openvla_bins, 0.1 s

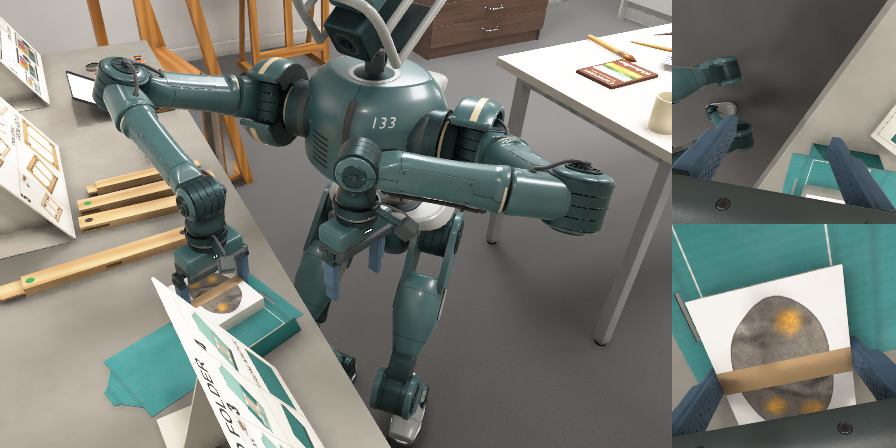R -214 127 1068, -1 80 60, -72 41 -56, 108. L 29 85 953, 0 80 60, -72 41 -56, 84. Base. Camera 761, 0 -80 -60

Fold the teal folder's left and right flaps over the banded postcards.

128 128 128 128 128 128 218 128 128 128 128 128 128 195 128 128 128
